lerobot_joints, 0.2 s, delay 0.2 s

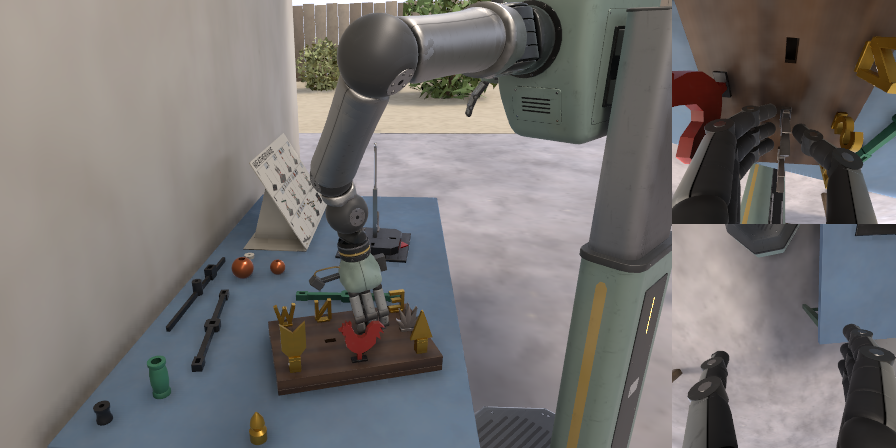R joints 133 61 -130 114 -81 17 97, 459 -371 354, 0 0 -100, 76 65 0, 126, tips 0 -75 145, 23 74 147, 0 74 147, -23 74 147. L joints 74 101 -124 121 -46 -11 -108, 179 447 69, -8 -15 -98, 87 -49 0, 19, tips 0 19 145, 23 -17 147, 0 -17 147, -23 -18 146. Torso joints 804. Base. Camera -440 1050 609, 71 -60 -36, -65 -76 -2
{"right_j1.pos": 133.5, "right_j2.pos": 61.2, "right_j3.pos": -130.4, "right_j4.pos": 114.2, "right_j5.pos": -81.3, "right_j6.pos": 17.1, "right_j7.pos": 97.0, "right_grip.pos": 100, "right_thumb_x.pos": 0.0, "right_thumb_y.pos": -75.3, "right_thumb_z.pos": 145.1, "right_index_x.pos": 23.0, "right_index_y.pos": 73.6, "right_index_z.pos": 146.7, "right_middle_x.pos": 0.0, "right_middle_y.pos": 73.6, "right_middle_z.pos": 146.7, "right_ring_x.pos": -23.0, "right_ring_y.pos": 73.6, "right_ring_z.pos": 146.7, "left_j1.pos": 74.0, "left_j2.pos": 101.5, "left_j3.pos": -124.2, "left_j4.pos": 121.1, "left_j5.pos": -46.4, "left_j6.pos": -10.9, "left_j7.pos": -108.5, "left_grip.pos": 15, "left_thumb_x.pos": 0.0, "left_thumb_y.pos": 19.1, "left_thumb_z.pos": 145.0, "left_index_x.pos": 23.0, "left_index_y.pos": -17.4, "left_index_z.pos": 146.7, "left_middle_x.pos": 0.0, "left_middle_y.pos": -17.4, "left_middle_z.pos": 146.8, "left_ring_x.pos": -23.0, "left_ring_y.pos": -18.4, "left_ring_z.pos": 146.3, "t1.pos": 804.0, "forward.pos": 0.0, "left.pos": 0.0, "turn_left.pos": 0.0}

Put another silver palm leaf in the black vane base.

{"right_j1.pos": 133.5, "right_j2.pos": 61.2, "right_j3.pos": -130.4, "right_j4.pos": 114.2, "right_j5.pos": -81.3, "right_j6.pos": 17.1, "right_j7.pos": 97.0, "right_grip.pos": 100, "right_thumb_x.pos": 0.0, "right_thumb_y.pos": -75.3, "right_thumb_z.pos": 145.1, "right_index_x.pos": 23.0, "right_index_y.pos": 73.6, "right_index_z.pos": 146.8, "right_middle_x.pos": 0.0, "right_middle_y.pos": 73.6, "right_middle_z.pos": 146.8, "right_ring_x.pos": -23.0, "right_ring_y.pos": 73.6, "right_ring_z.pos": 146.8, "left_j1.pos": 73.9, "left_j2.pos": 101.5, "left_j3.pos": -124.2, "left_j4.pos": 121.1, "left_j5.pos": -46.4, "left_j6.pos": -10.8, "left_j7.pos": -108.5, "left_grip.pos": 3, "left_thumb_x.pos": 0.0, "left_thumb_y.pos": 10.9, "left_thumb_z.pos": 145.0, "left_index_x.pos": 23.0, "left_index_y.pos": -8.7, "left_index_z.pos": 146.6, "left_middle_x.pos": 0.0, "left_middle_y.pos": -9.7, "left_middle_z.pos": 146.3, "left_ring_x.pos": -23.0, "left_ring_y.pos": -11.6, "left_ring_z.pos": 146.3, "t1.pos": 804.0, "forward.pos": 0.1, "left.pos": -0.1, "turn_left.pos": 0.0}
